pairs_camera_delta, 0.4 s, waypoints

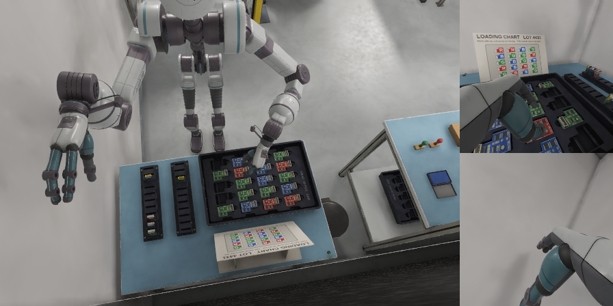R -355 74 699, 3 98 21, 4 21 -98, 119, tips 21 -14 152, 30 130 154, 6 130 154. L 79 72 1569, -57 39 72, -9 -90 42, 27, tips 22 -26 153, 22 -90 155, 9 -55 88. Base. Camera 1582, 2 -40 -92

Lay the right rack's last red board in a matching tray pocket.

R: position x=-1 y=+2 z=+1 rotation rx=+0.1 ry=+0.0 rz=+0.0 thumb thumb_x=+0 thumb_y=+0 thumb_z=+0 index index_x=+0 index_y=+0 index_z=+0 middle middle_x=+0 middle_y=+0 middle_z=+0 | L: position x=-125 y=+47 z=-40 rotation rx=-12.8 ry=+22.5 rz=+4.3 grip=-1 thumb thumb_x=+0 thumb_y=+0 thumb_z=+0 index index_x=+0 index_y=+0 index_z=+0 middle middle_x=+0 middle_y=+1 middle_z=+5 | base forward=+0 left=+0 turn_left=+0.0
